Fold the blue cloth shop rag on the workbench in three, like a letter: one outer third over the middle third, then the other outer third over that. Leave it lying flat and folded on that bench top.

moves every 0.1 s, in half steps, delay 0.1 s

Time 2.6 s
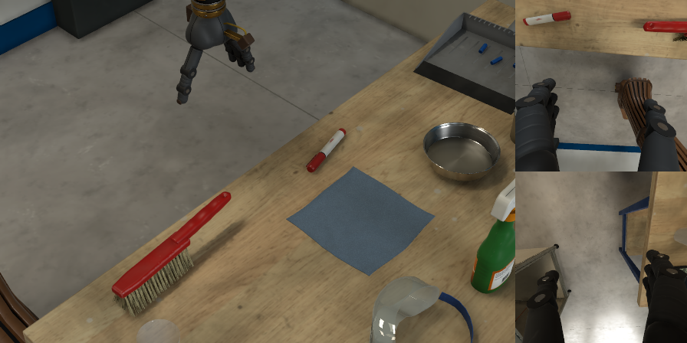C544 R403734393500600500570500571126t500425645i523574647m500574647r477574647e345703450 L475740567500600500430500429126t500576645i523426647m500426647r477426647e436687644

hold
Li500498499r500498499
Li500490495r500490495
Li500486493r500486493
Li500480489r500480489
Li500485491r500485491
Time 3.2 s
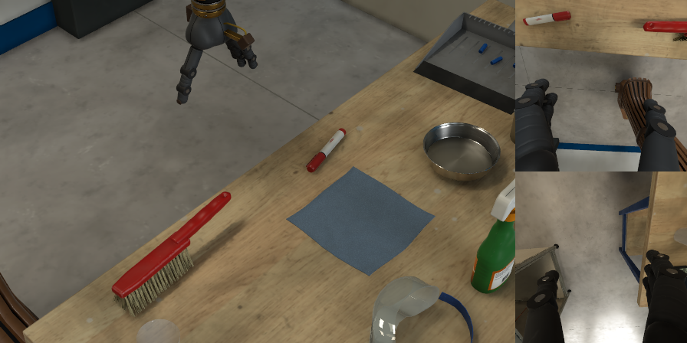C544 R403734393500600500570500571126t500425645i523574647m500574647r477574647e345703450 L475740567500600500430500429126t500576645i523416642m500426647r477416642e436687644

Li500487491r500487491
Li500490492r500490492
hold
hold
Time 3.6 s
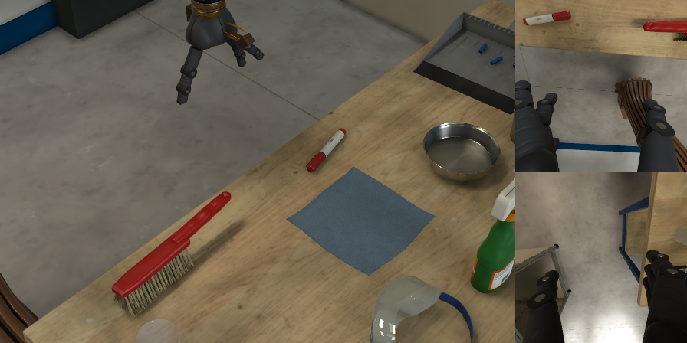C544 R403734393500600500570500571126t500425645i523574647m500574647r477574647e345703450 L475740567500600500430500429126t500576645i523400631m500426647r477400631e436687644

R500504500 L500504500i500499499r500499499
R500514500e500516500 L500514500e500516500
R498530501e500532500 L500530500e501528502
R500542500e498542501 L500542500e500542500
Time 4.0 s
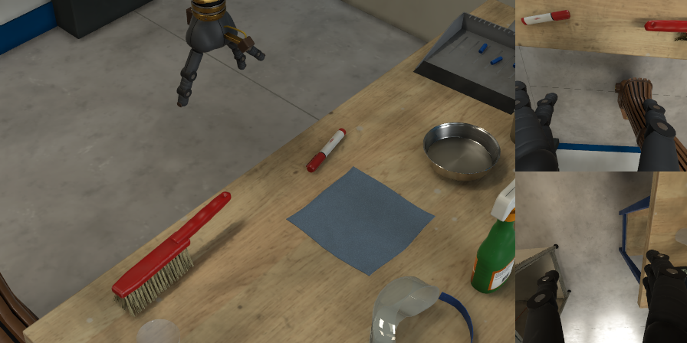C544 R403737394500600500570500571126t500425645i523574647m500574647r477574647e345705450 L475742568500600500430500429126t500576645i523398629m500426647r477398629e436689644

R500550500e498544501 L500550500e496552498
R500546500e498542501 L500546500e497548499
R500540500e500540500 L498540501e500542500
R498540501e500542500 L498540501e500542500
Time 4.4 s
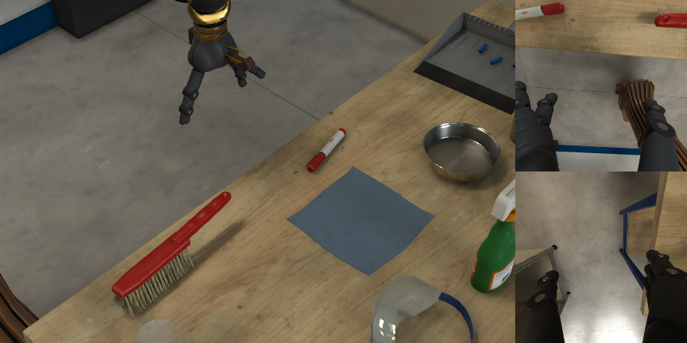C544 R403747393500600500570500571126t500425645i523574647m500574647r477574647e344714451 L475753567500600500430500429126t500576645i523398629m500426647r477398629e436699643

R498538501e500542500 L498538501e500540500
R500538500e500540500 L500540500e500540500
R500538500e500540500 L500538500e500540500
R500538500e500540500 L500536500e500538500
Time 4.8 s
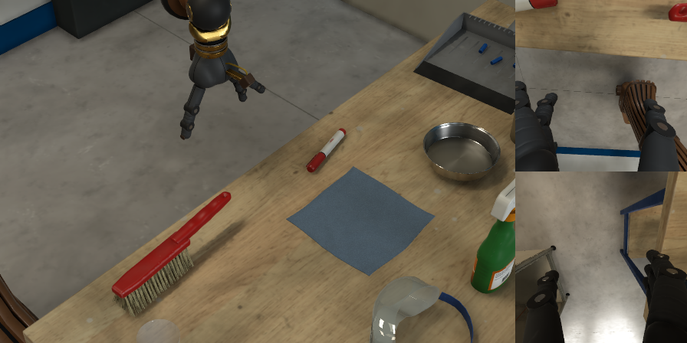C544 R403756393500600500570500571126t500425645i523574647m500574647r477574647e344723451 L475762568500600500430500429126t500576645i523398629m500426647r477398629e436708644

R500528500e502536499 L500528500e504528502
R498514501e502524499 L498516501e504516502
hold
L498498501
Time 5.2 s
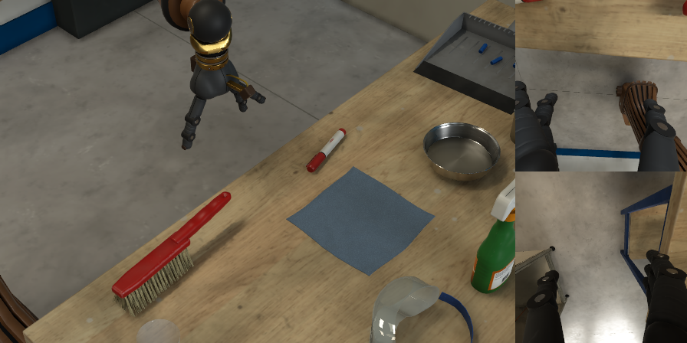C544 R403762393500600500570500571126t500425645i523574647m500574647r477574647e345731450 L475767567500600500430500428126t500576645i523398629m500426647r477398629e436714644

hold
hold
L502500499t500499500m500501500
L511498498499492498500t500491500m500509500
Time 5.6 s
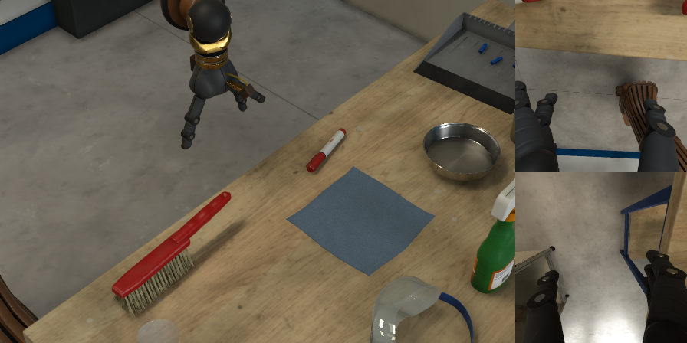C544 R403761394500600500570500571126t500425645i523574647m500574647r477574647e345731450 L475767568500600500430500429126t500576645i523398629m500426647r477398629e436714644

R500500500 L519496497498484497500t500488500m500512500
L528494495497476495500t500489500m500511500
L536492493496468493500t500491499m500511499
L540492492494466494500t500493500m500511500
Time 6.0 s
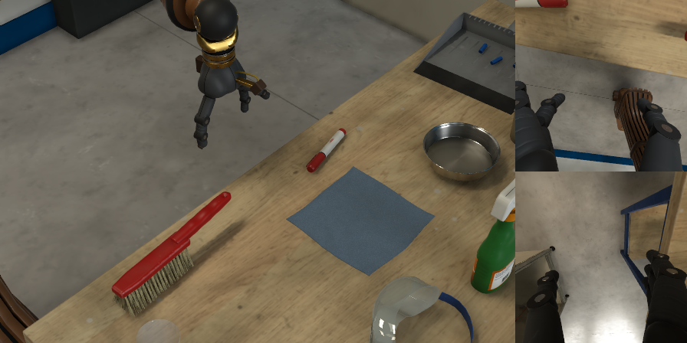C544 R403761394500600500570500571126t500425645i523574647m500574647r477574647e345731450 L480766567503600498441500419108t500564645i523398629m500438647r477398629e436717642

L539492493494466494500t500494500m500511500
L536492493495464496500t500494500m500512500
L536492493495464496500t500493499m500512500
L535492491492466496500t500492499m500512500
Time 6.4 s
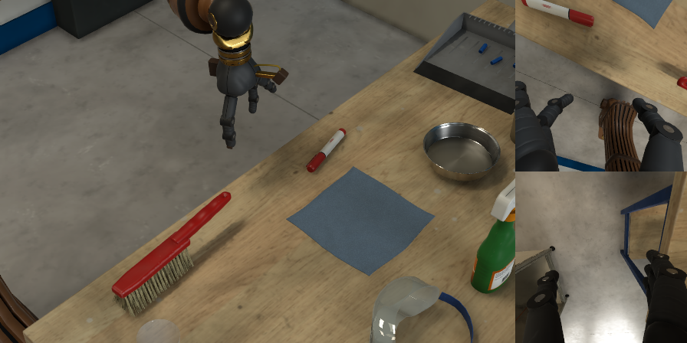C544 R403761394500600500570500571126t500425645i523574647m500574647r477574647e345731450 L489764565507600495466498406087t500557646i523398629m500452647r477398629e437721638

L535492491493466497500t500492499m500512500
L533492492493464497500t500492500m500512500
L532494490493464497500t500491500m500512500
L532494490494466499500t500490500m500506500
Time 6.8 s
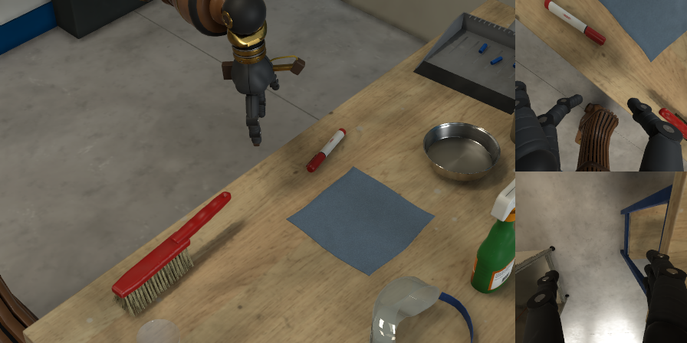C544 R403762393500600500570500571126t500425645i523574647m500574647r477574647e345731450 L497763563510599492493493401065t500549645i523398629m500466647r477398629e438725633

L528494488493466500500t500490500m500505500
L528494488493466500500t500489500m500504500
L528494488493466500500t500488500
L525494488494466502500t500488500
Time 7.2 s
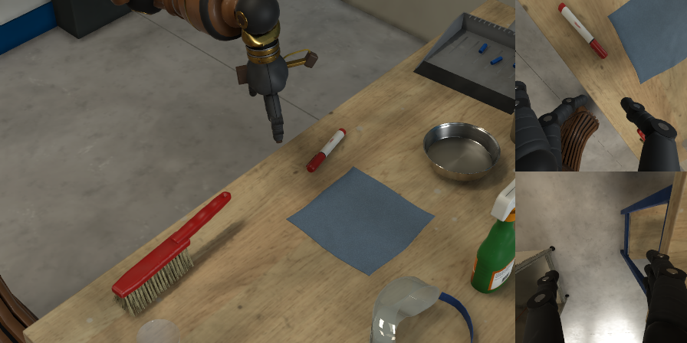C544 R403762393500600500570500571126t500425645i523574647m500574647r477574647e345731450 L504762560512599490519488403048t500538645i523398629m500472647r477398629e440729626

L525494488494464502500t500494499i500501501m500511497r500501501
L523496484494464502500t500498500i500499500m500501500r500499500
L522498483492466503500t500495499i500501501m500507498r500501501
L522498483493466504500t500498500i500500499m500495501r500500499
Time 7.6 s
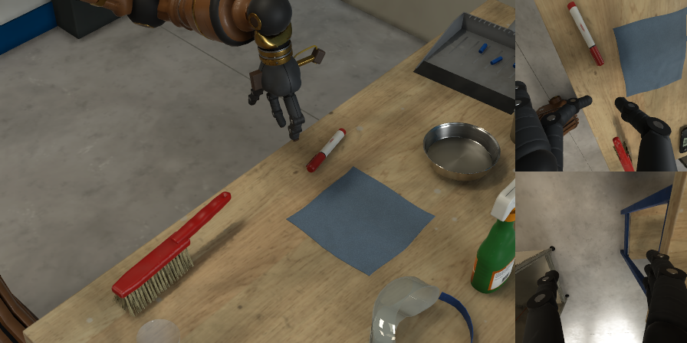C544 R403762394500600500570500571126t500425645i523574647m500574647r477574647e345731450 L509761557513598488545484412034t500530645i523397629m500478646r477397629e442732619

L521496481493466504500
L520496479493466504500i500497498r500497498
L517498479494466506500
L516500477494466506500
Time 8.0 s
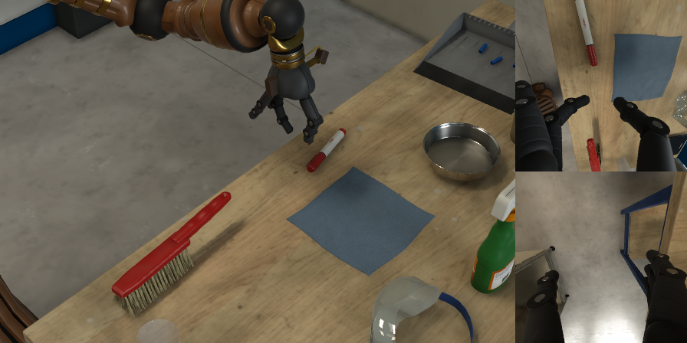C544 R403762394500600500570500571126t500425645i523574647m500574647r477574647e345731450 L514760552512598487567482428036t500528645i523399631m500475646r477399631e444734610

L515500475494466506500i500499499r500499499
L513500472494466506500
L511500471496466508500
L510502469496466508500
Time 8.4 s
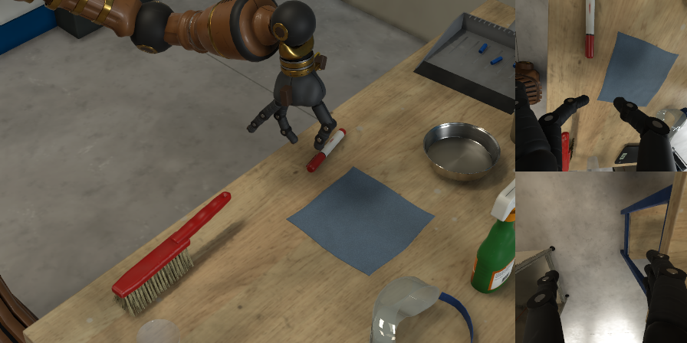C544 R403762394500600500570500571126t500425645i523574647m500574647r477574647e345731450 L518760547510598485585484450036t500528645i523397629m500474646r477397629e445735601

L508504468497466509500
L506508467497466509500
L505510465498466508500
L500516464500466510500
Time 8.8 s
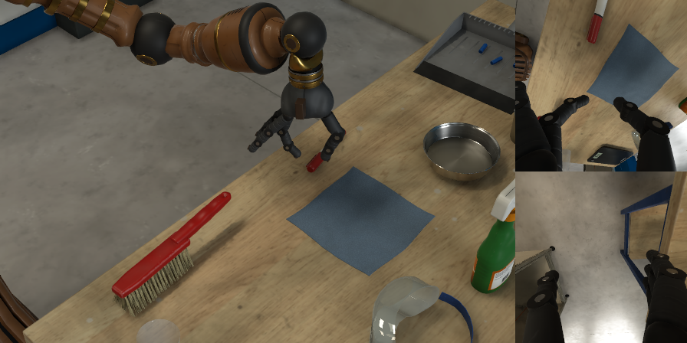C544 R403762393500600500570500571126t500425645i523574647m500574647r477574647e345731450 L519762539507599485596490474036t500528645i523397629m500474646r477398629e447734591

L497524463501468512500
L493538468501472512500
L490546475501478509500
L489548488502486506500
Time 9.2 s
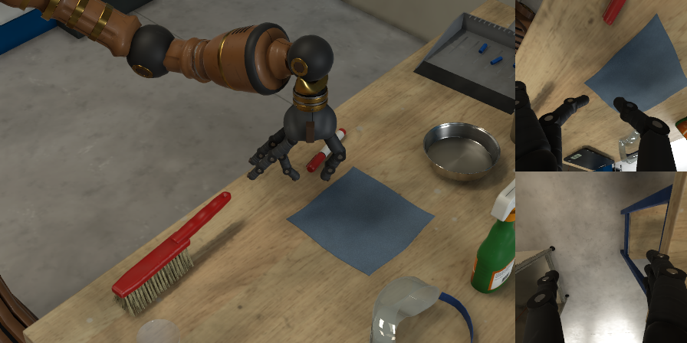C544 R403762393500600500570500571126t500425645i523574647m500574647r477574647e345731450 L518769532501599486600498497036t500528645i523398629m500474646r477398629e446735581

L492540498502494503500
L495522503501498502500
hold
hold
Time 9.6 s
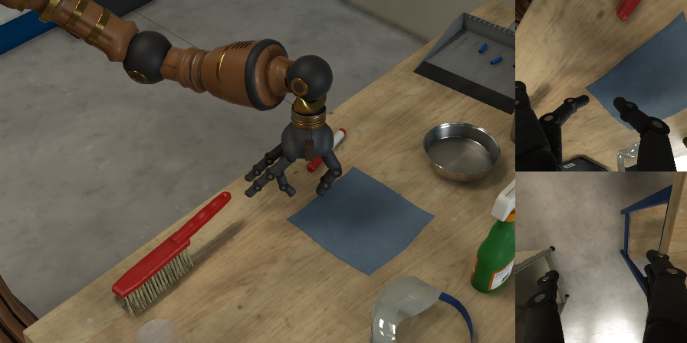C544 R403762394500600500570500571126t500425645i523574647m500574647r477574647e345731450 L517776531499599488600501502036t500528645i523398629m500474646r477398629e444737579

hold
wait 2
L497506495
L495516489
L497528488
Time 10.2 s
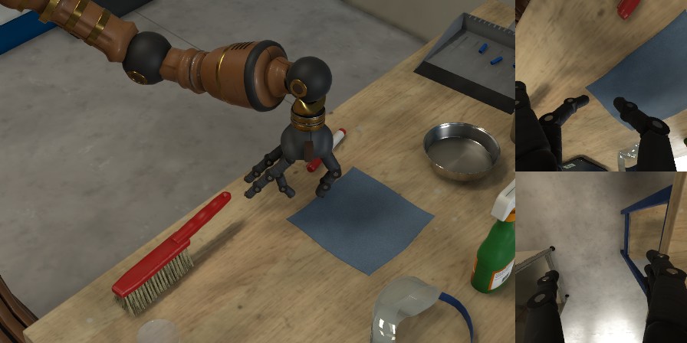C544 R403761394500600500570500571126t500425645i523574647m500574647r477574647e345731450 L517777530499599488600501502036t500528645i523398629m500474646r477398629e444737579

L498536489
L498536494
L498532497
L497526499
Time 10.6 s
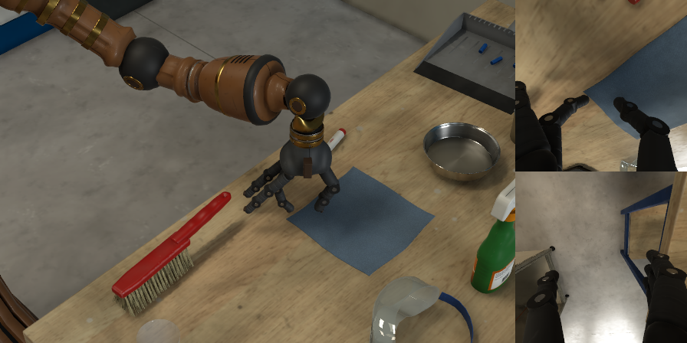C544 R403762393500600500570500571126t500425645i523574647m500574647r477574647e345731450 L516785528499599488600501502036t500528645i523398629m500474646r477398629e443738577

L498520501
L500514500
L500508500
L500508500
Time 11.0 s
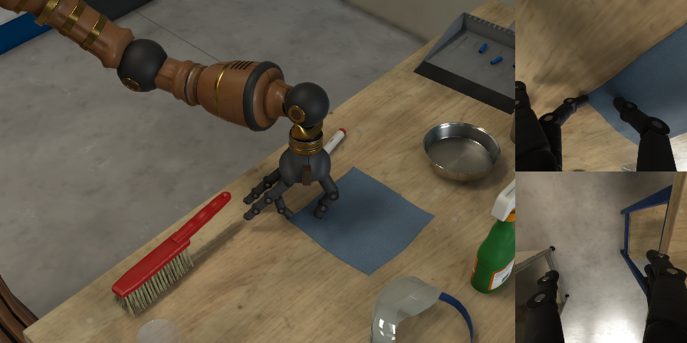C544 R402761394500600500570500571126t500425645i523574647m500574647r477574647e345731450 L516788528500599487600501502036t500528644i523398629m500474646r477398629e442739577

Lm500501500
Lt500497500i500502502m500506499r500502502
Lt500494499i500506505m500511498r500506505
Lt500493499
L497508499i500506505r500506505
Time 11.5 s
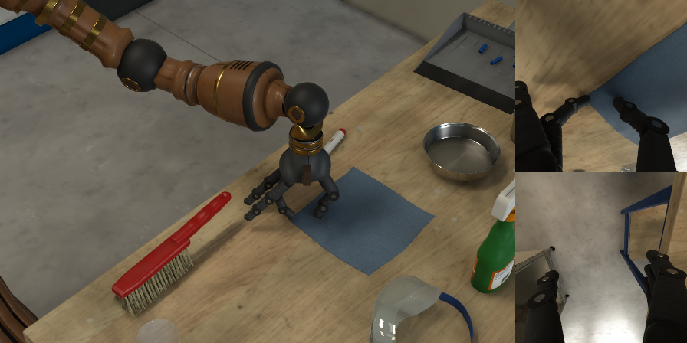C544 R402761394500600500570500571126t500425645i523574647m500574647r477574647e345731450 L516788528500599487600500502031t500527644i523399631m500478645r477399631e442739577

L496508501i500506505m500502500r500506505
Lt500497500i500506505m500499501r500506505
Li500503502m500498501r500503502
Lt500499501i500498499m500497501r500498499
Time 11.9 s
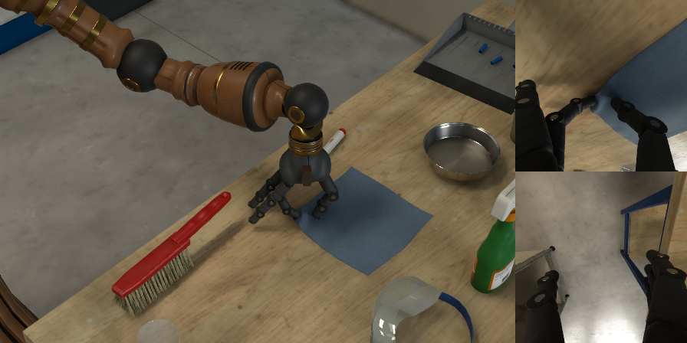C544 R403762394500600500570500571126t500425645i523574647m500574647r477574647e345731450 L517788528500599487600500502022t500523644i523406637m500484645r477406637e442740577

Li500496496r500496496
Lt500498500m500500501
Lm500501500
Lt500497500i500496497r500496497
Lm500501500
hold
Lt500497500m500501500
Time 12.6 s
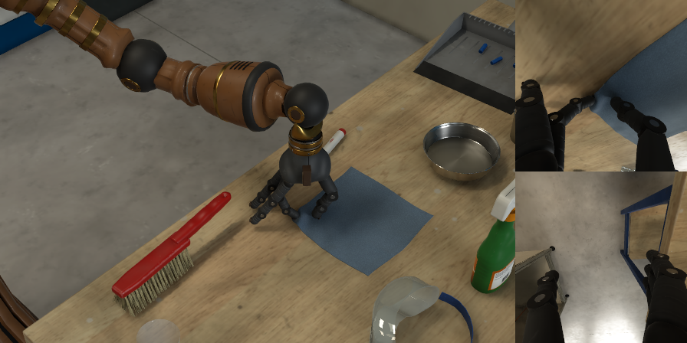C544 R403761394500600500570500571126t500425645i523574647m500574647r477574647e345731450 L517788528500599487600500502023t500523644i523407637m500483645r477407637e442740577

hold
Lm500501500
Lt500496500i500499499
Lr500499499
Lm500501500
hold
Lm500501500
Lt500496499m500501500
hold
Lm500501500
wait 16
L505500497
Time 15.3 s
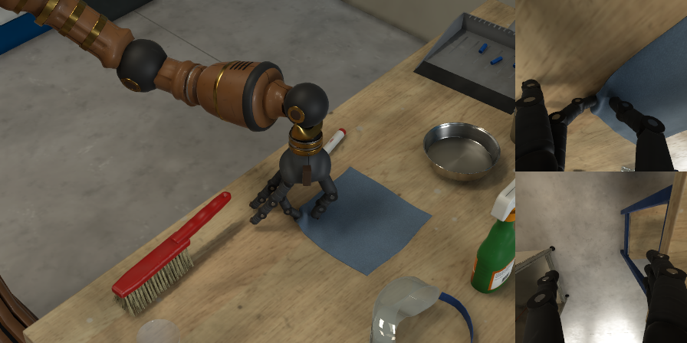C544 R403761394500600500570500571126t500425645i523574647m500574647r477574647e345731450 L517788528500599487600500502018t500521644i523408638m500486645r477408638e442740577

L516492492
L530482487t500497500m500501500
L540476488500496500500
L544478494502490499500t500500501i500490491m500500501r500490491
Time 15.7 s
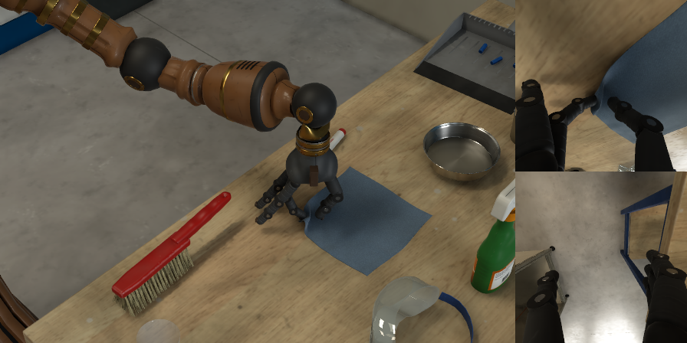C544 R403762394500600500570500571126t500425645i523574647m500574647r477574647e345731450 L520787526499599488600501502015t500519644i523408638m500486645r477408638e445735573

L546482503502482499500t500498501m500502501
L545488513501474497500t500497501
L542492520499468496500m500504501
L530494516499474496500t500496500m500504500
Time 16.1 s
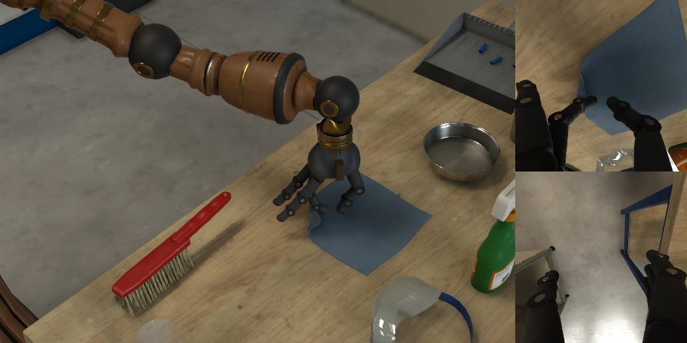C544 R403762393500600500570500571126t500425645i523574647m500574647r477574647e345731450 L530783527501599488599501515012t500517645i523403634m500487646r477403634e450723567

Lt500495500m500505500
L501498502t500495500m500505500
Lt500495500m500505500
Lt500502500i500496496m500496500r500496496
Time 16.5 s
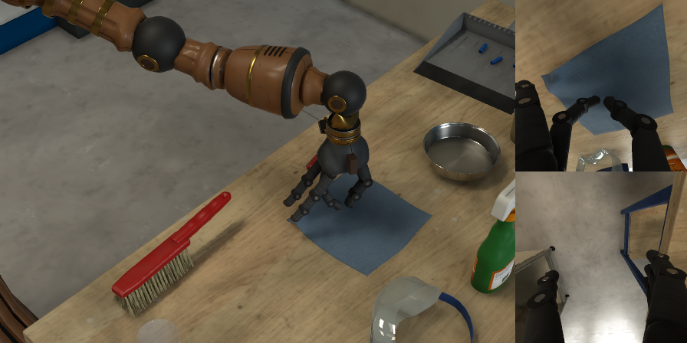C544 R403762394500600500570500571126t500425645i523574647m500574647r477574647e345731450 L534782529504599488596499527003t500512645i523402633m500492647r477402633e452720567

L488496501500502500500t500511500m500486500
L473490499500506500500t500517500m500481500
L457488498498510501500
L446486498499514503500i500496496m500491500r500496496
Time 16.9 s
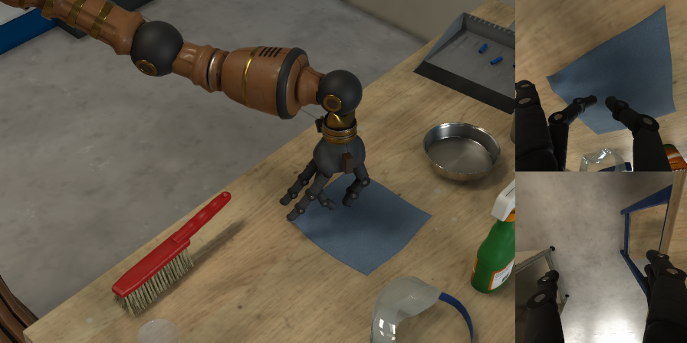C544 R403762393500600500570500571126t500425645i523574647m500574647r477574647e345731450 L532781528504599488597499524017t500518645i523402634m500483647r477402634e450725569

L443492498499516503500
L446502495499520503500
L459514496499522503500
L472524497499520503500i500496497r500496497
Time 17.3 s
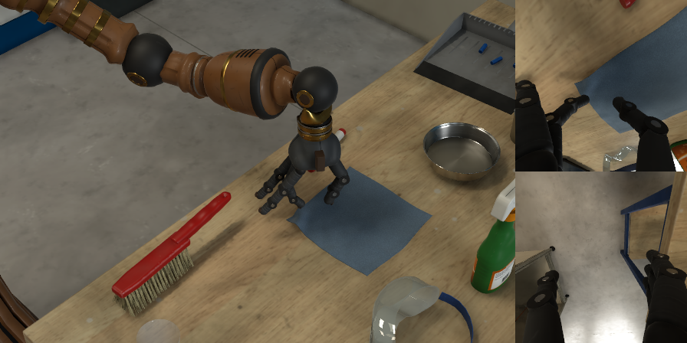C544 R403761394500600500570500571126t500425645i523574647m500574647r477574647e345731450 L520780528502599488599500512035t500527645i523403634m500474647r477403634e444736576

L486528500501512502500
L496524501
L498520501i500496496r500496496
L498518501
